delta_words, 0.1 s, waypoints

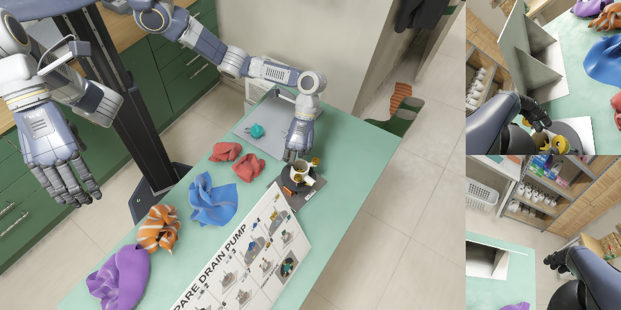R -296 439 285, 0 100 0, 44 0 -90, 96, tips 15 -12 123, 21 106 124, 4 106 125, -13 107 122, -28 104 102. L 130 804 547, 0 100 0, 33 0 94, 29, tips 18 -25 124, 25 -68 125, 6 -69 125, -10 -42 58, -22 -41 52. Base. Camera 966, -6 82 57, 100 7 0

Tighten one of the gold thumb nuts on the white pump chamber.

R near 1 tipaway 0 L right 16 up 3 near 70 ccw 20 open 6t498503501i499496500m500497500r500501507l500501506 B500500500
